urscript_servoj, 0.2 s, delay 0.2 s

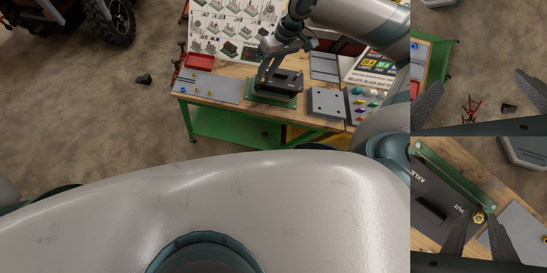R joints 76 61 -72 125 88 -99 56, 486 -318 112, 0 0 -100, -13 99 0, 32. L joints 108 39 -90 85 -77 102 -133, 657 267 294, 0 0 -100, 0 100 0, 128. Torso joints 679. Head -10 69. Camera 111 -10 552, 35 -6 -93, -17 -98 0
servoj([1.3292, 1.0662, -1.2513, 2.1834, 1.5328, -1.7206, 0.9694]) # right
rq_move(190) # right
servoj([1.8787, 0.6849, -1.5663, 1.4806, -1.3497, 1.7883, -2.3206]) # left
rq_move(0) # left
set_torso([0.679])
set_head([-0.1757, 1.2012])

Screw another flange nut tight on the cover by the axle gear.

servoj([1.3851, 1.0602, -1.2182, 2.1750, 1.6003, -1.7742, 0.9773]) # right
